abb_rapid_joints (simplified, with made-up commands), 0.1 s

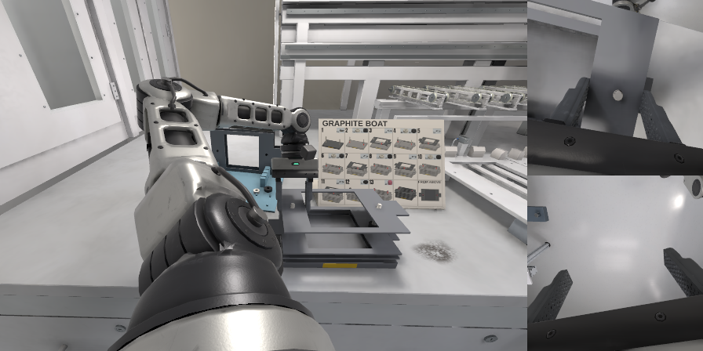R joints 95 19 68 110 78 107 49, 160 -554 1023, 0 0 -100, 0 100 0, 110. L joints 47 114 -60 99 125 -88 62, 234 499 941, -9 -39 -92, -97 24 0, 59. Torso joints 358. Base. Head 77 28. Camera 61 89 1259, 20 86 -47, 97 -23 0
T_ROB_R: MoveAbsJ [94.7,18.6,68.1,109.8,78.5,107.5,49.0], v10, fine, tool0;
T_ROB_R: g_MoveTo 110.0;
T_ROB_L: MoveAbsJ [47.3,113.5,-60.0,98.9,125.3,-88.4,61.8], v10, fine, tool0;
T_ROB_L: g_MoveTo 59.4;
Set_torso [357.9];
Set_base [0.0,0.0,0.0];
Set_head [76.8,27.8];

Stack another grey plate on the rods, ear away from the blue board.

T_ROB_L: MoveAbsJ [46.7,112.5,-63.5,99.0,124.6,-84.3,60.4], v150, fine, tool0;
T_ROB_L: g_MoveTo 49.4;
Set_base [-0.1,0.0,0.0];
Set_head [76.7,27.8];
